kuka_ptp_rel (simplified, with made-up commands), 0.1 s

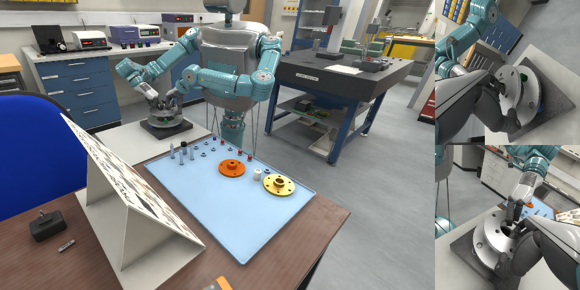R joints 64 23 -36 78 82 -98 -42, 527 -122 85, -26 1 -97, 8 100 -1, 20, tips 17 22 107, 17 70 108, 6 45 63. L joints 83 23 -77 97 75 -58 -29, 521 -26 88, 26 -2 -97, 7 100 0, 22, tips 16 -21 107, 17 -70 108, 7 -45 63. Torso joints 196. Base. Camera 1172 682 514, -70 -48 -53, -58 81 3

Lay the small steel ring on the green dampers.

R: PTP_REL {A1 -0.12, A2 0.00, A3 -0.04, A4 -0.20, A5 -0.08, A6 0.13, A7 -0.28}
R: GRIP(5.3)
L: PTP_REL {A1 -0.30, A2 0.17, A3 -0.06, A4 0.11, A5 -0.28, A6 0.34, A7 0.01}
L: GRIP(6.8)
SET_base({forward -0.1, left -0.3, turn_left 0.01})
